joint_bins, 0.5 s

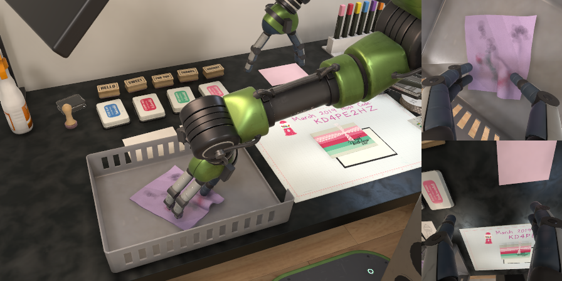R joints -30 12 80 36 -71 115, 482 86 99, 2 2 -100, -2 -100 -2, 126, tips 0 -75 146, 12 74 147, -12 74 147. L joints 86 -28 106 28 -95 23, 166 417 30, 18 33 -93, 48 -85 -21, 66, tips 0 42 145, 12 -41 147, -12 -41 146. Torso joints 706. Camera -361 566 623, 73 -26 -63, -34 -94 0

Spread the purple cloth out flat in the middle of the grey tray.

128 128 128 128 128 128 255 128 128 128 128 128 128 128 128 128 138 122 141 125 118 122 136 128 129 128 128 128 128 128 128 128 128
